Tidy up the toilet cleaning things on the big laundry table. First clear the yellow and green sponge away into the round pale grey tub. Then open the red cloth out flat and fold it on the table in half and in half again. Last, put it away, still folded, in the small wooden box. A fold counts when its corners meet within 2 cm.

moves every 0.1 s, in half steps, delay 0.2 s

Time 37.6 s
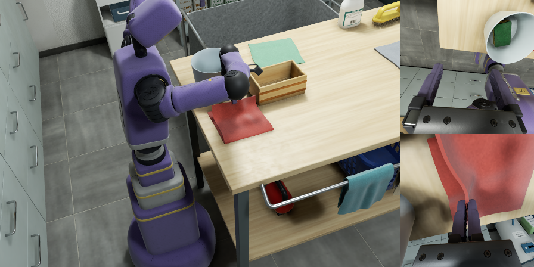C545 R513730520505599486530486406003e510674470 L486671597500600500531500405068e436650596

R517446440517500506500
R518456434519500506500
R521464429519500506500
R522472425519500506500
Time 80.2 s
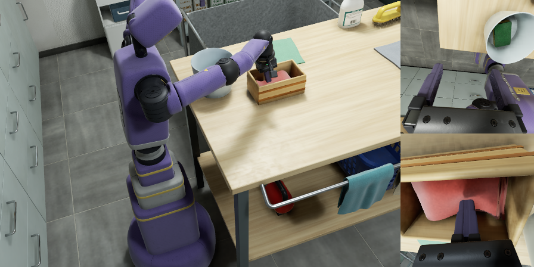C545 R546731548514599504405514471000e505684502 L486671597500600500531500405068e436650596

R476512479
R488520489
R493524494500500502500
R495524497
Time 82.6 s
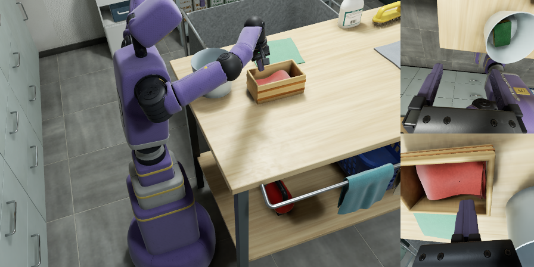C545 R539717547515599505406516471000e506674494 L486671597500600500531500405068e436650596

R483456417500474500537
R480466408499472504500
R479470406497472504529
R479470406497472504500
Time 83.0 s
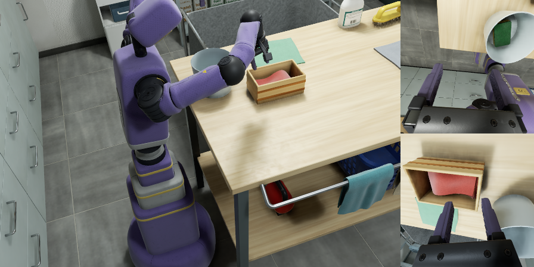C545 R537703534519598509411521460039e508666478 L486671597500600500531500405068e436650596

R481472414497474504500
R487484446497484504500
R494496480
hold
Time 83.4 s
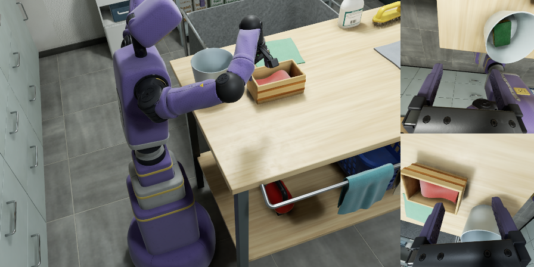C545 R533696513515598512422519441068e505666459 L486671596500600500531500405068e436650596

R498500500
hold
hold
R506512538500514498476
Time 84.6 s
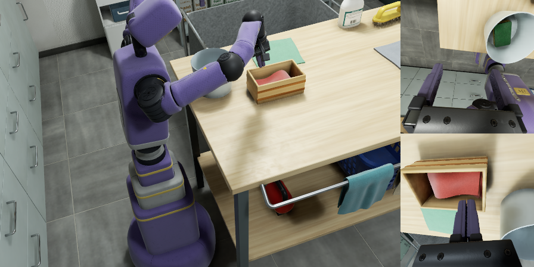C545 R539707540518598505406518470001e507668486 L486671597500600500531500405068e436650596

R497582514498500512500
R496570507498500508500
R495554503501500504500
R496538501502500502500
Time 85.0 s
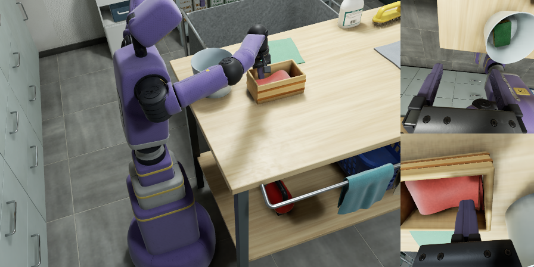C545 R539727546508600502404508473000e507679495 L486671597500600500531500405068e436650596

R496530499
R496526497
R494524499
R493512505
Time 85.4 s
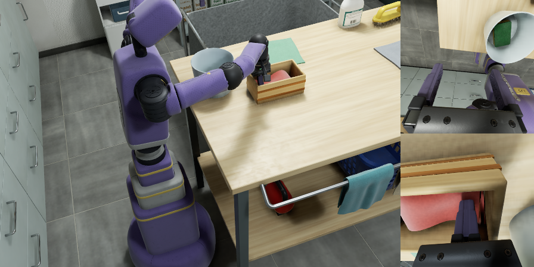C545 R539736547506600502404507473000e507685497 L486671597500600500531500405068e436650596

R492502509
R491500512
R491500512
R491498512
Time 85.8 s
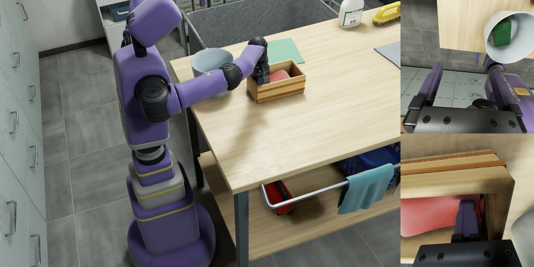C545 R539739549507600502404507473000e506687499 L486671597500600500531500405068e436650596

R491498512
R491500512
R492500511
hold
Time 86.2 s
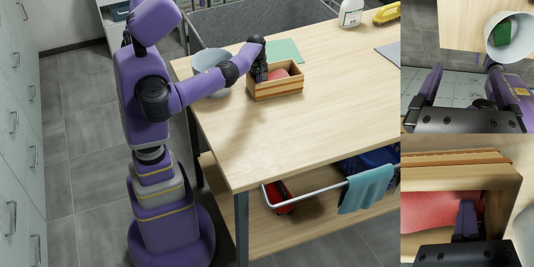C545 R537739553506600502404507473000e504687503 L486671597500600500531500405068e436650596

hold
hold
hold
R497478495
R497454495500500498500
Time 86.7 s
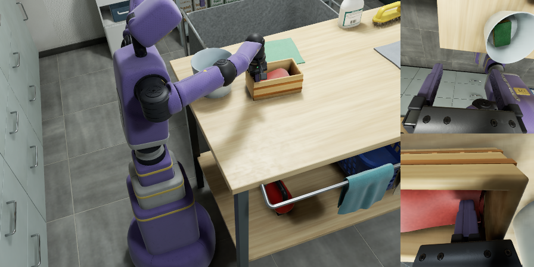C545 R537739554507600502404507472000e503688506 L486671597500600500531500405068e436650596

R496440491501500494500e502462490
R497432485502500492500
R498422479504500491500
R499414475504500489510
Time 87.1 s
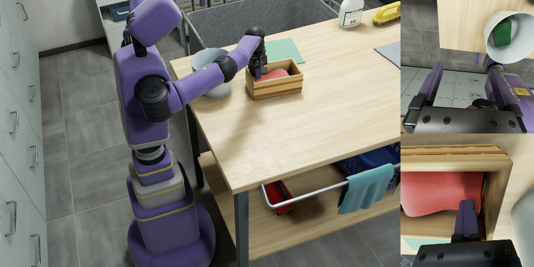C545 R537730554509600502404509472000e503682504 L486671597500600500531500405068e436650596

R499416463502496488509
R496424448502490490527
R491440427501480496500
R484458409500474502540e510476410
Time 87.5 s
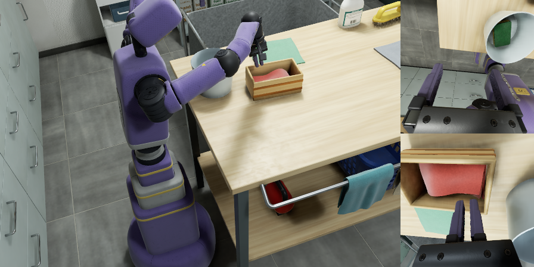C545 R538712549517598505406518472009e505672496 L486671597500600500531500405068e436650596

R483468403499472504500
R482468400497470504534
R482468400497470504500
R484472409497472504500
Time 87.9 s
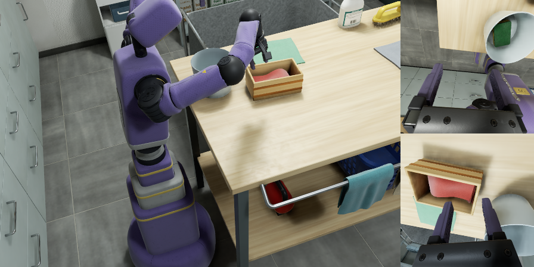C545 R536702531517598509413520456047e507666475 L486671597500600500531500405068e436650596

R489484445497482504500
R494496480
hold
hold
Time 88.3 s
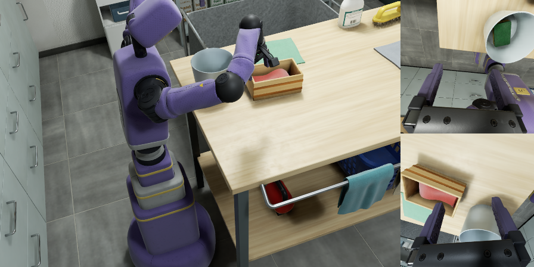C545 R533696514514598511423518439068e505666459 L486670596500600500531500405068e436650596

hold
hold
R505508527500516498480
R510518559501532496461
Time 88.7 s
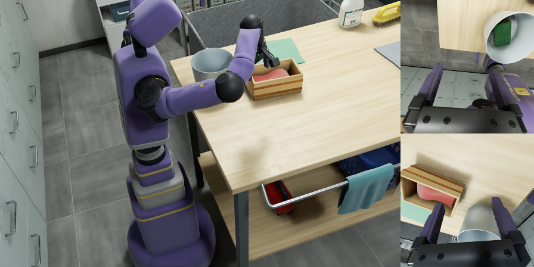C545 R533696514513599510423517439068e505666459 L486671597500600500531500405068e436650596

R512524572501536496500 L498500500
R512524570503536496460e505498575
R511524566503536496460
R510528561503534496461
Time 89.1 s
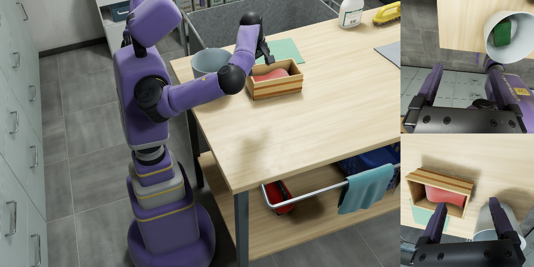C545 R535700524517598508413518455053e507666469 L486671597500600500531500405068e436650596

R509542553502528502500
R507556544498520508500
R504572529497510514500
R501582516498502518500
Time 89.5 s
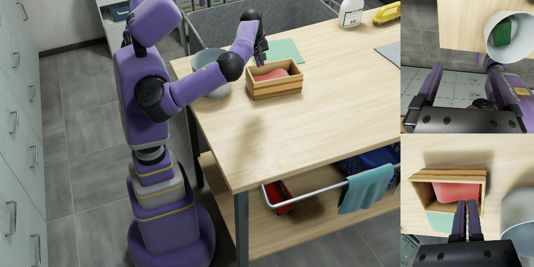C545 R538707538518598504404518478000e507667485 L486671597500600500531500405068e436650596

R499580506500500512500
R498572498
R496560497
R496550499
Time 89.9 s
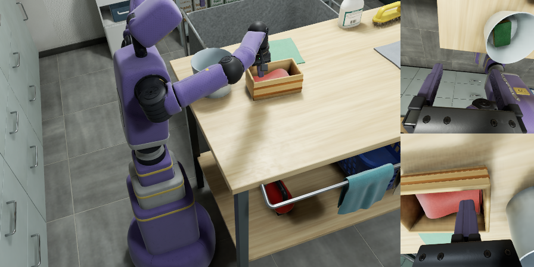C545 R539724544507600501402507482000e508678493 L486671597500600500531500405068e436650596

R496536501
R495522503
R495514505
R494510507
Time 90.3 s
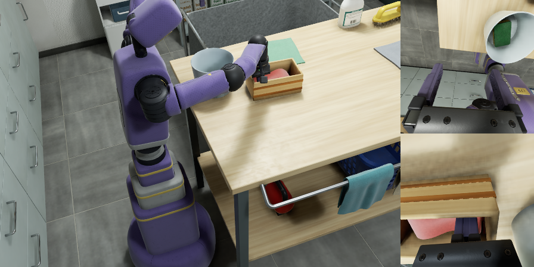C545 R539735544507600501402507482000e508684494 L486671597500600500531500405068e436650596

R494510507
R495508505
R496504501
hold
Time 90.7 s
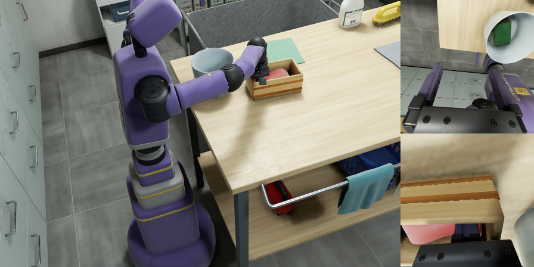C545 R538738547507600501402507482000e507686496 L486671597500600500531500405068e436650596

hold
R496478499
R495460503e491476512
R491458512502498500500
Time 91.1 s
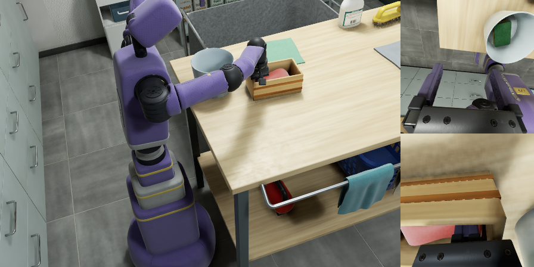C545 R538739547507600501402507482000e507686497 L486671597500600500531500405068e436650596

R489464522
R488480526
R488494526
R490508516
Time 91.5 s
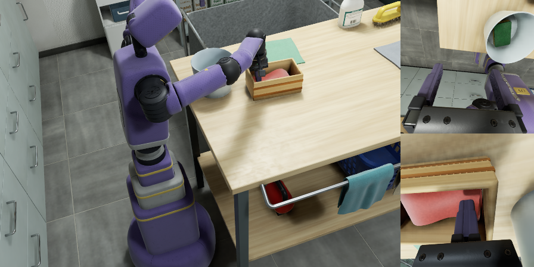C545 R537731551507600502402507481000e505682501 L486671597500600500531500405068e436650596

R493518505
R494520499
R495518497
R495516497
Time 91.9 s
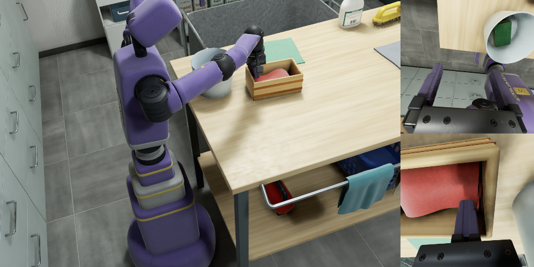C545 R536732556507600502402507481000e502684507 L486671597500600500531500405068e436650596

R494516499
R494514501
R493512503
R493510505
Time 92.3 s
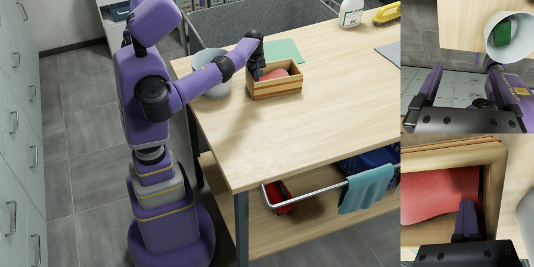C545 R536737556507600502402507481000e501686509 L486671597500600500531500405068e436650596

R492506507
R494488499
R494468491500500498500
R495458483
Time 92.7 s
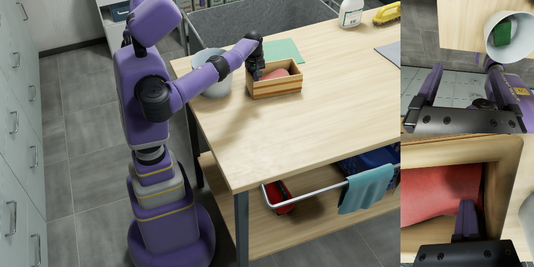C545 R536739559507600502402507481000e496689514 L486671597500600500531500405068e436650596

R497458477501500496500
R499454467501500494500
R501450457502500492500
R502448451502500492500e522462445
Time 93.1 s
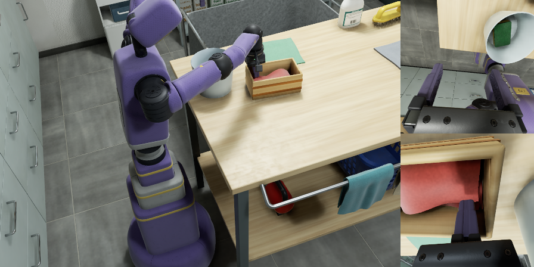C545 R536731557509600502402509481000e501683508 L486671597500600500531500405068e436650596

R504452452502500492500e514464452
R500472469
R499490487
hold
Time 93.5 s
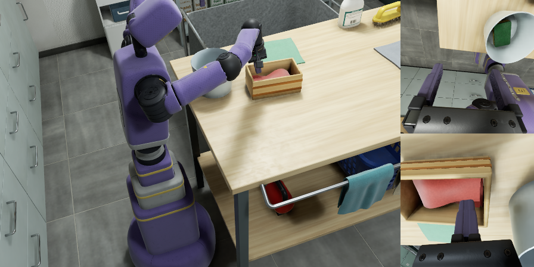C545 R537721549514599503403515481000e506675495 L486671597500600500531500405068e436650596

hold
R493466482501502496517
R491434465502500492531
R490436451502490492500
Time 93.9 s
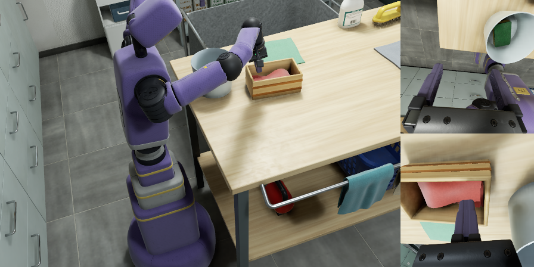C545 R538719547515599503403516481000e506674494 L486671597500600500531500405068e436650596

R490450441500480498534
R490462432500472502500
R489468426498468502518
R489472426498468502500
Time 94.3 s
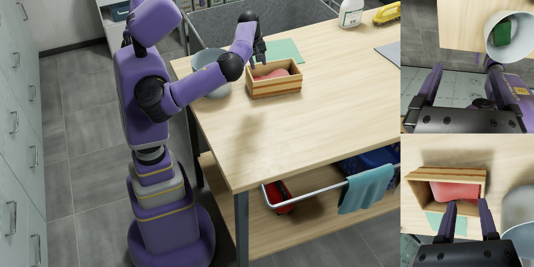C545 R536707539520598505405520477031e507667482 L486671597500600500531500405068e436650596

R489472424499468504512e493494435
R489472424499468504500
R488474430498470502500
R491484455498480502500
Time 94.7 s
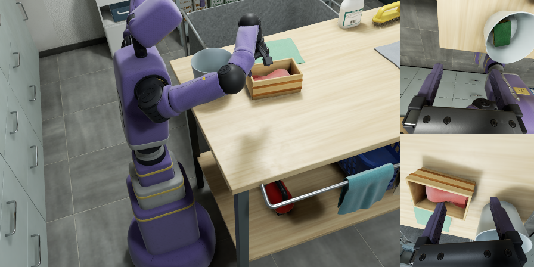C545 R534700522516598509414519452068e507665466 L486671597500600500531500405068e436650596

hold
hold
hold
hold
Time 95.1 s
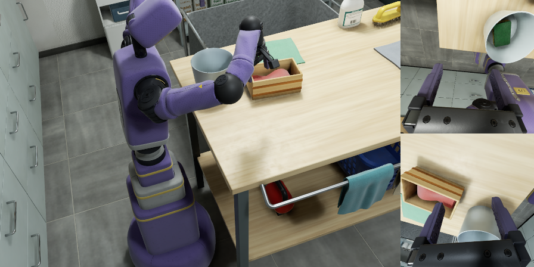C545 R533696512514598511422518440068e505665457 L486671596500600500531500405068e436650596

hold
hold
hold
hold
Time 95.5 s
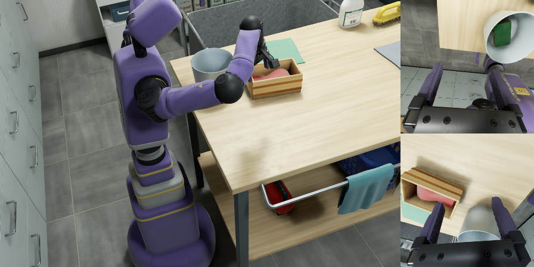C545 R533696513514598511422517440068e505665458 L486671597500600500531500405068e436650596

hold
hold
hold
hold
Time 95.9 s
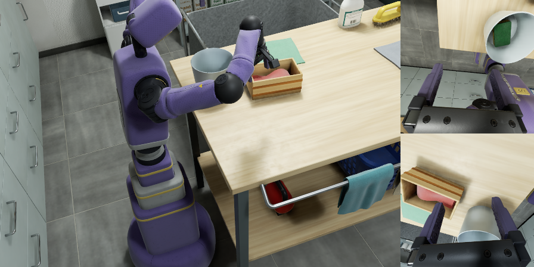C545 R533696513514598510422517440068e505665458 L486671597500600500531500405068e436650596

done
